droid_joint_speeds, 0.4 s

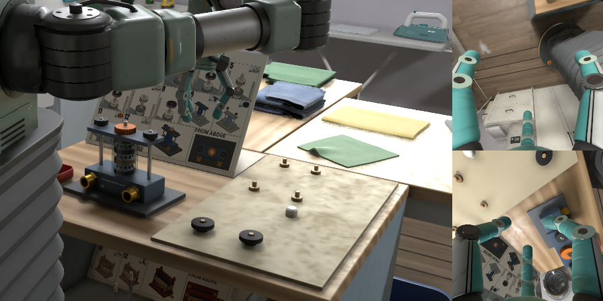R joints 98 50 -93 99 -122 112 94, 505 -289 1063, 0 0 -100, -14 99 0, 57, tips 0 -37 147, 31 18 147, -31 18 147. L joints 112 59 -84 125 -113 130 -68, 360 275 1176, 0 0 -100, 0 -100 0, 142, tips 0 82 147, 71 -41 147, -71 -41 147. Torso joints 430. Base. Camera -762 -519 1429, 94 12 -33, 15 -99 7

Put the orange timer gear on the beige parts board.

[0.00, -0.40, 0.03, -0.02, 0.05, -0.01, 0.38, 0.60, 0.000, 0.000, 0.000, 0.000, 0.000, 0.000, 0.000, 0.000, 0.000, 0.00, 0.00, 0.00, 0.00, 0.00, 0.00, 0.00, 0.00, 0.000, 0.000, 0.000, 0.000, 0.000, 0.000, 0.000, 0.000, 0.000, -0.001, 0.000, 0.000, 0.000]
